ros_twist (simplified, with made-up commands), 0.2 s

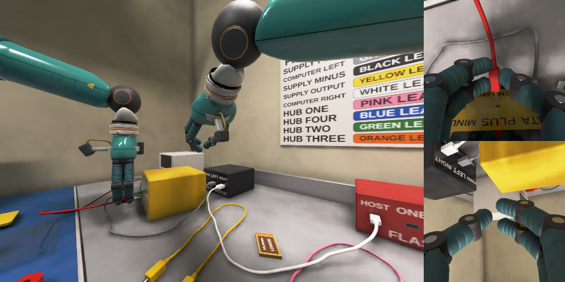R 451 284 178, 46 64 -61, -81 59 0, 4, tips 0 -11 146, 12 10 147, -12 10 147. L 326 430 51, -1 0 -100, 45 89 -1, 5, tips 0 12 145, 12 -10 146, -12 -10 146. Base. Head 36 0. Camera 172 53 186, 81 59 0, 59 -81 0

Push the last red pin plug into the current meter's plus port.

right_twist: {linear: {x: 0.018, y: 0.155, z: -0.064}, angular: {x: 0.08, y: -0.06, z: 0.12}}
right_gripper: {position: 0.004}
right_thumb: {thumb_x: 0.000, thumb_y: 0.000, thumb_z: 0.000}
right_index: {index_x: 0.000, index_y: 0.000, index_z: 0.000}
right_middle: {middle_x: 0.000, middle_y: 0.000, middle_z: 0.000}
left_twist: {linear: {x: 0.000, y: 0.000, z: 0.000}, angular: {x: 0.00, y: 0.00, z: 0.00}}
left_gripper: {position: 0.000}
left_thumb: {thumb_x: 0.000, thumb_y: 0.000, thumb_z: 0.000}
left_index: {index_x: 0.000, index_y: 0.000, index_z: 0.000}
left_middle: {middle_x: 0.000, middle_y: 0.000, middle_z: 0.000}
cmd_vel: {linear: {x: 0.000, y: 0.000}, angular: {z: 0.00}}
head: {pan: 0.00, tilt: 0.00}
